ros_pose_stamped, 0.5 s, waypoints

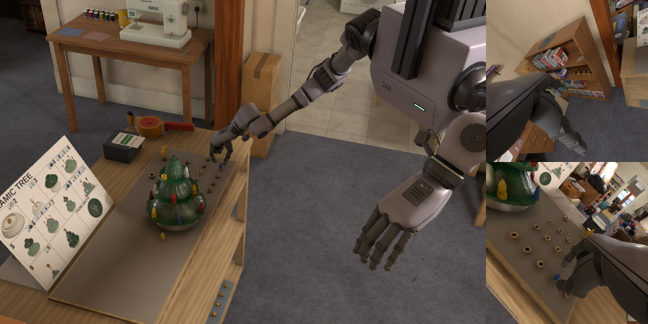R 308 -603 926, 0 0 -100, 87 -50 0, 13, tips 15 26 124, 22 66 126, 5 43 74, -11 40 66, -27 38 59. L 488 386 1466, 0 0 -100, -100 0 0, 96, tips 15 12 123, 26 -105 124, 5 -106 125, -16 -106 122, -40 -102 103. Base. Camera 1023 787 2083, -41 -69 -60, -87 48 4
right_pose: {position: {x: 0.3082, y: -0.6026, z: 0.9263}, orientation: {x: 0.865, y: 0.501, z: -0.001, w: 0.001}}
right_gripper: {position: 0.0134}
right_thumb: {thumb_x: 0.0151, thumb_y: 0.0263, thumb_z: 0.1243}
right_index: {index_x: 0.0222, index_y: 0.0663, index_z: 0.1258}
right_middle: {middle_x: 0.0050, middle_y: 0.0431, middle_z: 0.0744}
right_ring: {ring_x: -0.0113, ring_y: 0.0404, ring_z: 0.0660}
right_little: {little_x: -0.0271, little_y: 0.0379, little_z: 0.0591}
left_pose: {position: {x: 0.4883, y: 0.3860, z: 1.4664}, orientation: {x: -0.707, y: 0.707, z: 0.000, w: 0.001}}
left_gripper: {position: 0.0960}
left_thumb: {thumb_x: 0.0150, thumb_y: 0.0120, thumb_z: 0.1231}
left_index: {index_x: 0.0259, index_y: -0.1054, index_z: 0.1244}
left_middle: {middle_x: 0.0050, middle_y: -0.1062, middle_z: 0.1253}
left_ring: {ring_x: -0.0161, ring_y: -0.1063, ring_z: 0.1217}
left_little: {little_x: -0.0397, little_y: -0.1020, little_z: 0.1032}
base: {forward: 0.0000, left: 0.0000, turn_left: 0.000}

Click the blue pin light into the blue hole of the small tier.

right_pose: {position: {x: 0.3082, y: -0.6042, z: 0.8989}, orientation: {x: 0.866, y: 0.500, z: -0.002, w: 0.002}}
right_gripper: {position: 0.0133}
right_thumb: {thumb_x: 0.0150, thumb_y: 0.0259, thumb_z: 0.1240}
right_index: {index_x: 0.0225, index_y: 0.0665, index_z: 0.1256}
right_middle: {middle_x: 0.0050, middle_y: 0.0432, middle_z: 0.0737}
right_ring: {ring_x: -0.0114, ring_y: 0.0404, ring_z: 0.0661}
right_little: {little_x: -0.0274, little_y: 0.0378, little_z: 0.0592}
left_pose: {position: {x: 0.4883, y: 0.3860, z: 1.4662}, orientation: {x: -0.707, y: 0.707, z: 0.000, w: 0.001}}
base: {forward: -0.0001, left: 0.0000, turn_left: 0.000}
